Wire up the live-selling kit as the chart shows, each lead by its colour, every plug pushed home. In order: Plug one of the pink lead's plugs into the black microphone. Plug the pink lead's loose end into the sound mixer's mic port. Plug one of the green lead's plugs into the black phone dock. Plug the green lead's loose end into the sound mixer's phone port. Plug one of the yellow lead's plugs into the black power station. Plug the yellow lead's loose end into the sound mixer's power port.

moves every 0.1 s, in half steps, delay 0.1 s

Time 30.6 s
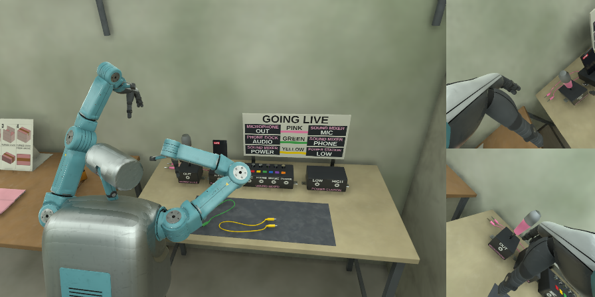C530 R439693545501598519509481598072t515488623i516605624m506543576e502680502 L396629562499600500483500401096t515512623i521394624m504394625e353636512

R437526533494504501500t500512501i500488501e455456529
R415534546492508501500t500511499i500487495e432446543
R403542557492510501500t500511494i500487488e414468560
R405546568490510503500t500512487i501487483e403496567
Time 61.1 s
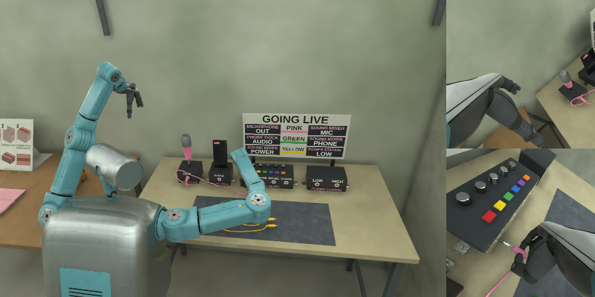C530 R514734548465590526590540482001t518535605i519557608m506544563e520693470 L396629562499600500483500401096t515512623i521394624m504394625e353636512

R501500511
R501500511
R501500508
R501500506
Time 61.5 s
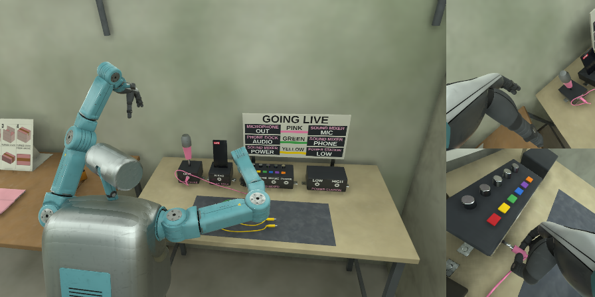C530 R514734550465590526590540482001t518535605i519557608m506544563e519693472 L396629562499600500483500401096t515512623i521394624m504394625e353636512

hold
hold
hold
R499498502
R498496506
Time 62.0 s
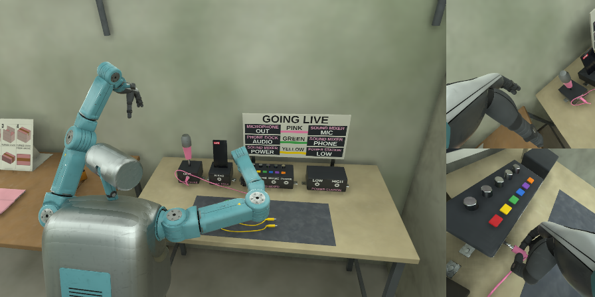C530 R514734551465590526590540482001t518535605i519557608m506544563e519693472 L396629562499600500483500401096t515512623i521394624m504394625e353636512

R496496509
R497496510
R500498513
R501498516t502512495i503485491m500501500
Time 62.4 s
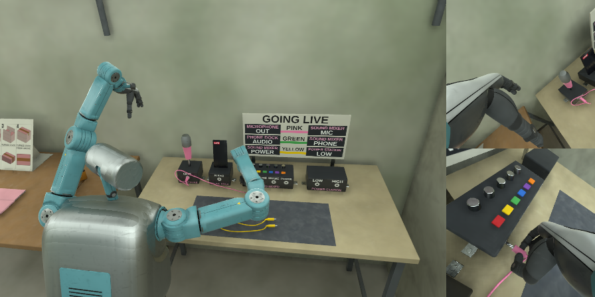C530 R514734552465590526590540481000t518535605i519558608m506544563e519693474 L396629561499600500483500401096t515512623i521394624m504394625e353636512

R499498517
R498498516
R499498517
R499498517
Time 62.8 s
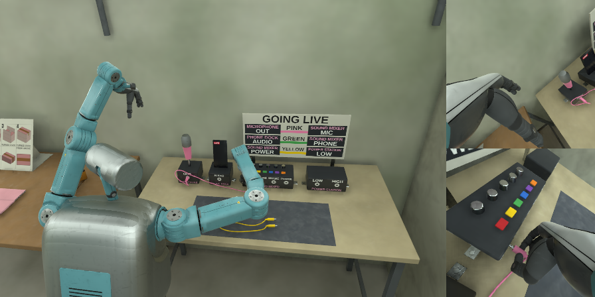C530 R514734554465590526590540481001t518535605i518558608m506545563e518693476 L396629561499600500483500401096t515512623i521394624m504394625e353636512

R498498519
R500498520
R499498522
R497498520
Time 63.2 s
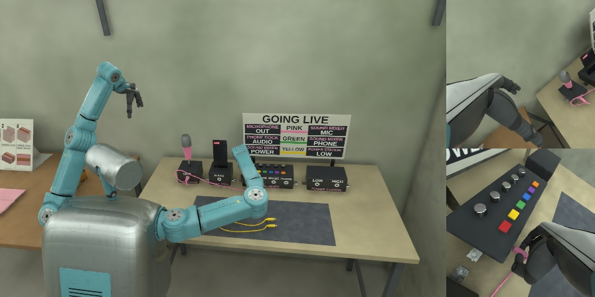C530 R515734556465590526590540481001t517535605i518558608m506545563e518693477 L396628561499600500483500401096t515512623i521394624m504394625e353636512

R498498519
R500498520
R499498522
Rt503513493
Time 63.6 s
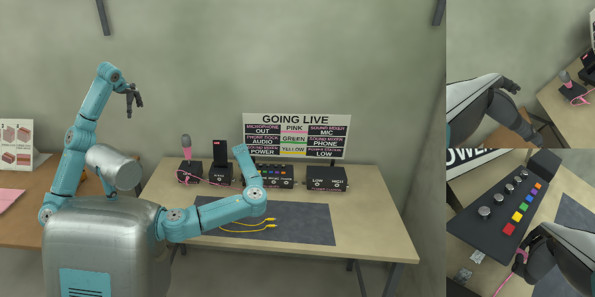C530 R515734557465590526590540481001t517535605i518558608m506545563e517693479 L396628561499600500483500401096t515512623i521394624m504394625e353636512

hold
hold
R497498510t503509496i502489494
R496498509t501503499i501496499
R495498506t500499500i500501500
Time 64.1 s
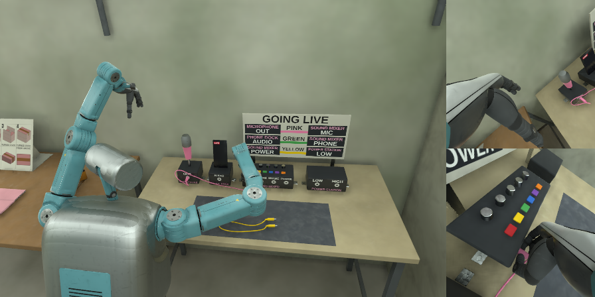C530 R515734558465590526590540481001t515536605i518558608m506545563e517693480 L396628561499600500483500401096t515512623i521394624m504394625e353636512

R497494500t500498500
R504478488t500497501i500500499
R507460475500496500500t500497500i500500499
R488456460502474494500t500494501i499505498m500499502
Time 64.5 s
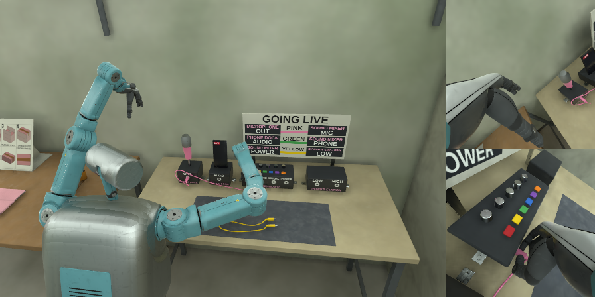C530 R515731557465590527590540482005t515533605i518561609m506545563e517693479 L396629562499600500483500401096t515512623i521394624m504394625e353636512

R461462452504448485500t501496500m500499505
R436470446504426478500t502497501i500504500m500500506
R420476444507416475500m500500506
R418480445505416476500m500500506
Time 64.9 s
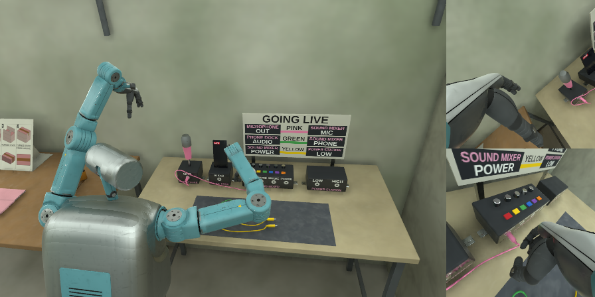C530 R506723546468593516593529520011t516529606i518566608m506544568e520692469 L396629562499600500483500401096t515512623i521394624m504394625e353636512

R428484453504426478500m500499505
R447490467504446485500
R466494479502466491500
R483498489500482497500
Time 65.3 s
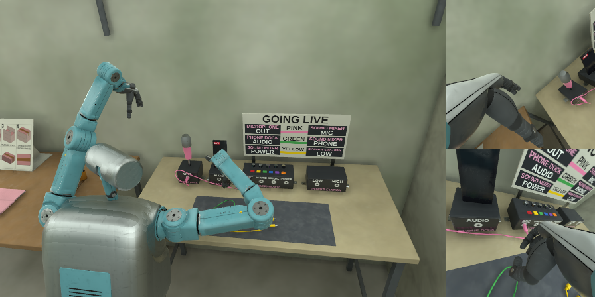C530 R493720538477597506577515562011t517529606i518566608m506543574e521692460 L396629561499600500483500401096t515512623i521394624m504394625e353636512

hold
hold
hold
R500496500 L500496500
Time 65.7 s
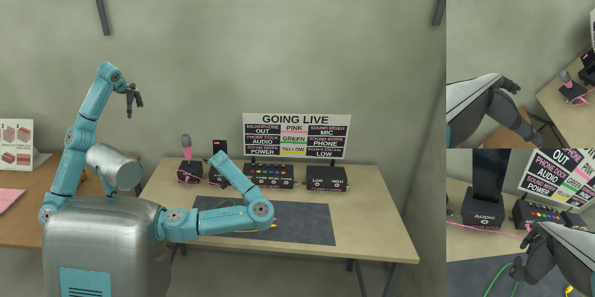C530 R492720537477597505574514566011t517529606i518566608m506543574e521692459 L396629562499600500483500401096t515512623i521394624m504394625e353636512

R500488500e498488499 L500488497e506492492
R501478498e498480499 L499478494e507482488
R500468497e497472498 L498466493503500500500e516468472
R500460497e496470499 L498458493e528458451
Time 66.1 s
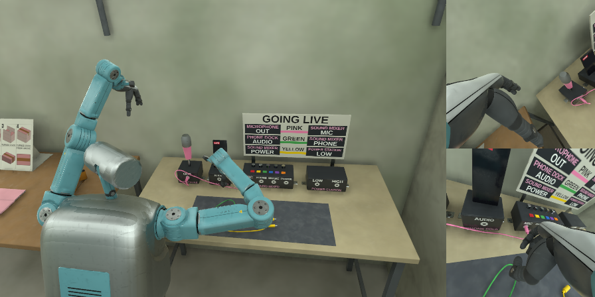C530 R492717536477597505574514566011t517529606i518566608m506543574e521690459 L396625561499600500483500401096t515512623i521394624m504394625e354634510

R498450499501500498500e496464499 L497442480504500501500e518448451
R498444499e494460501 L494420462507500500500e500440457
R498444499e494458501 L493414457508500499500e492440461
R500448500e494458501 L495420461506500499500e494442462
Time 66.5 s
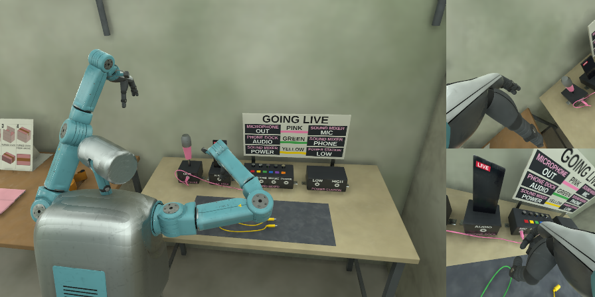C530 R492706536477597505574514566011t517529606i518566608m506543574e520682459 L395612555500600505483505402096t515512623i521394624m504394625e357624501

R502454501e494458498 L497428465503500500500e496446466
R500452500502500501500e494458498 L497426465504498501500e494446465
R500452500e494460498 L496428466504498501500e494446468
R500454500e494458498 L496428466503500500500e494446468
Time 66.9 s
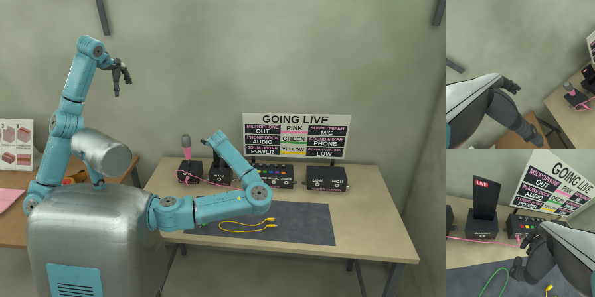C530 R492697536477597505574514566011t517529606i518566608m506543574e519674459 L394598548501600509483509402096t515512623i521394624m504394625e356611493

R500456500e493458500 L497432468503500500500e494446468
R500456500e493458500 L497432468503500500500e496448469
R500452500e493458502 L496428466504500501500e494446468
R500452500e493458502 L496430466504500501500e495446471
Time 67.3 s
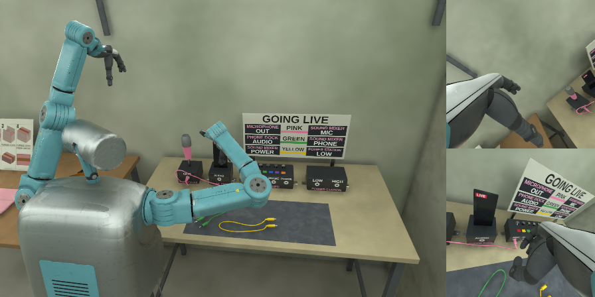C530 R492686536477597506574514566011t517529606i518566608m506543574e517665458 L392582540502599514483514403096t515512623i521394624m504394625e354600486

R499454502e492458501 L496434469e495448474
R500456500e492458501 L496434472502498501500e495448474
R502454501e492460501 L496434472503498500500e496448472
R500454500498500499500e492460504 L496432469503500500500e496448472
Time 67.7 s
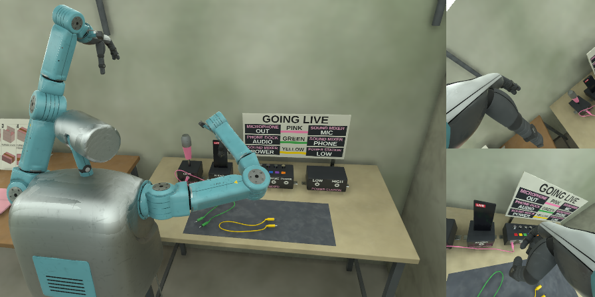C530 R492676536477597506574514566011t517529606i518566608m506543574e516656458 L391568534503598518483518403096t515512623i521394624m504394625e353588480

R500454500e492460504 L497434470502500501500e495448474
R500454503500500500500e492462504 L496434472502500501500e497450475
R500458503e492464501 L497440475502498501500e497450478
R500464500e493466500 L499448479e500452480
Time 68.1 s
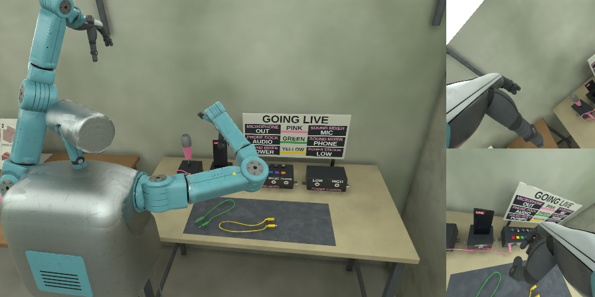C530 R492666536477597505574514566011t517529606i518566608m506543574e514648459 L390555527503598522483522404096t515512623i521394624m504394625e352577475

R500474500e494474498 L501462486500500500500e503460482
R502484501e495490504 L500476493500500500500e501476488
R500496503e495504506 L500490497
hold
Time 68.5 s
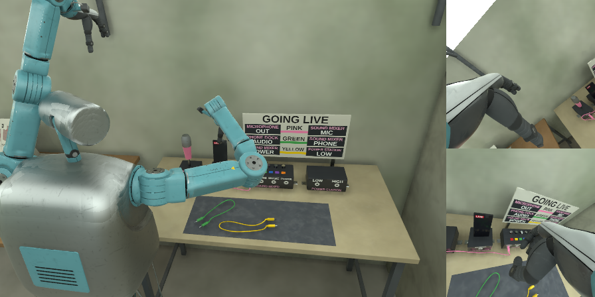C530 R492661536477597505574514566011t517529606i518566608m506543574e513643459 L390548525503598522484522404096t515512623i521394624m504394625e353569471

hold
R500496500500500500500
hold
hold
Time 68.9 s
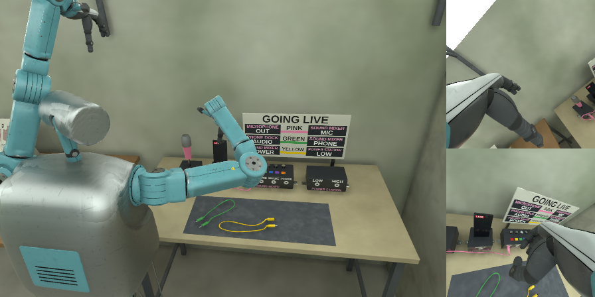C530 R492661537477597505574514566011t517529606i518566608m506543574e512644459 L390548525503598522484522404096t515512623i521394624m504394625e352569471

R493524487502486501500t501501500i500499500
R483550472503468502500
R476574459503452502500
R471588453506442502500
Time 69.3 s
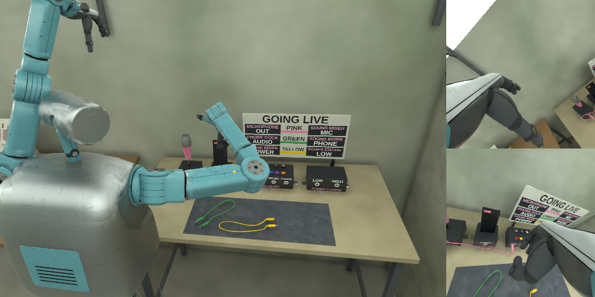C530 R490668533476597502563514576010t517529606i518565608m506543574e514645454 L390548525503598522484522404096t515512623i521394624m504394625e352569471

R467598447508438503500
R466600446509436502500
R466600446509436502500
R464600448509436502500
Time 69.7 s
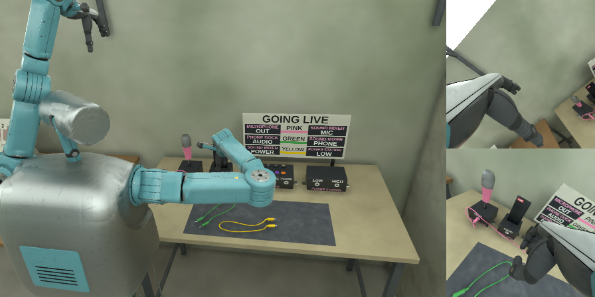C530 R483689522476597496524510597010t518530606i518565608m506543574e517642435 L390548525503598522484522404096t515512623i521394624m504394625e352569471

R466600446510436500500
R466600446508436499500
R466600446510436497500
R465600450510438497500
